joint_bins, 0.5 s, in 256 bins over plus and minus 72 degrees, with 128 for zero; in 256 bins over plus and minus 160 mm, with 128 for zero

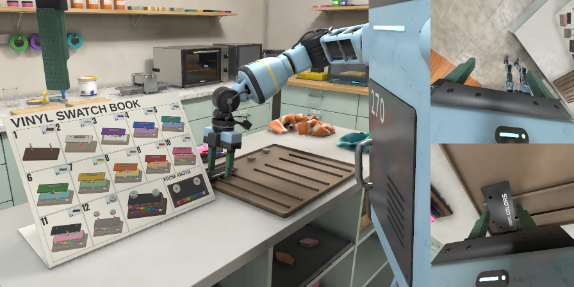R joints 89 70 -109 94 -91 58 -32, 413 -445 23, 6 9 -99, -83 56 0, 58. L joints -26 143 37 92 132 -81 30, 451 301 385, 0 0 -100, 0 -100 0, 110. Torso joints 518. Base. Camera 230 571 434, 18 -94 -30, -98 -19 0

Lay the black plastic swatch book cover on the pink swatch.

128 128 128 128 128 128 128 86 128 128 128 128 128 128 128 255 128 128 128 128
